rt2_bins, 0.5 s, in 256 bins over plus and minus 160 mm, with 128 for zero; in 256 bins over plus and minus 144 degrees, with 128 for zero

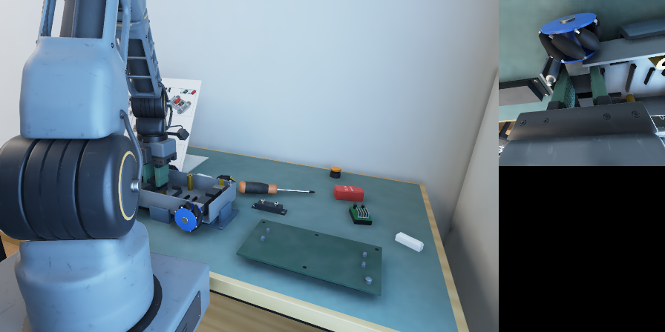R 444 145 50, 0 0 -100, -12 -99 0, 26. Base. Camera -190 -256 362, 91 23 -35, 26 -97 3

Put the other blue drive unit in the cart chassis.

0 128 128 130 128 128 128 145 128 128 128
